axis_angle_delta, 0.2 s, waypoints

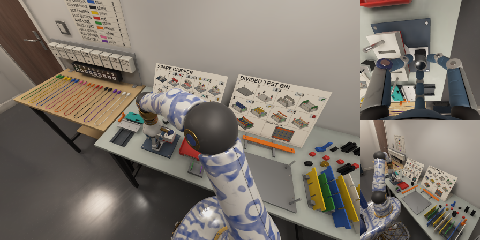R 352 423 879, 1 -1 -100, -81 59 -1, 35, tips 0 -25 147, 22 12 147, -22 13 147. Base. Camera 14 178 1478, 63 22 -75, 33 -94 0

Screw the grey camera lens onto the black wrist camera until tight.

position: 0.0 -0.1 0.0; rotation: -0.01 0.02 1.00 25.5; gripper: 3.5; thumb: 0.0 0.0 0.0; index: 0.0 0.0 0.0; middle: 0.0 0.0 0.0
